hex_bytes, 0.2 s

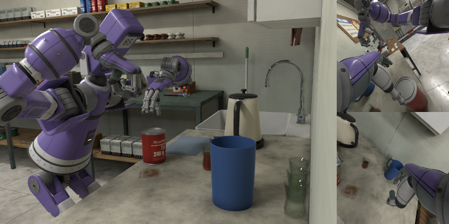R -116 132 867, 0 100 1, 98 0 -17, 11, tips 17 28 106, 17 66 108, 6 43 74, -10 40 66. L -68 223 1125, -11 97 -23, 38 26 89, 96, tips 15 12 123, 21 -106 124, 4 -106 125, -13 -107 122. Camera 415, -1 20 98, 100 4 0

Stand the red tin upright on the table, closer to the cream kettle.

7FF800800800800800E0B8008008008008008008008008008008008008167F58257D37F8826000800800800800800800800800800800800800
